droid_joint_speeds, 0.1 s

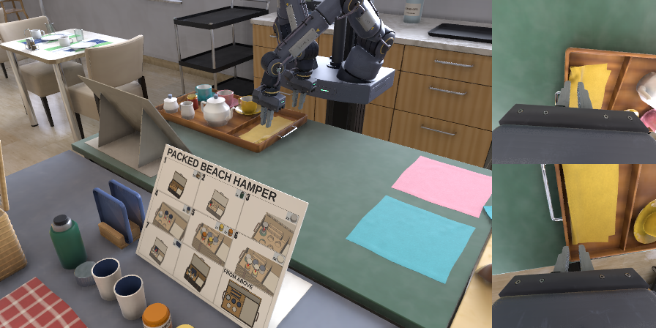R joints -45 53 -4 112 -29 38 69, 326 24 97, 0 -13 -99, -1 -99 13, 19. L joints -13 58 5 81 -22 46 31, 534 22 97, 0 -14 -99, 0 -99 14, 13. Torso joints 575. Base. Camera 1593 823 711, -65 -56 -51, -63 77 -3

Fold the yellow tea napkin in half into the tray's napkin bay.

[0.17, -0.16, 0.07, 0.16, 0.02, -0.26, -0.11, 0.83, -0.19, 0.07, -0.11, -0.19, -0.06, 0.33, 0.14, 0.88, 0.000, 0.000, 0.000, 0.00]
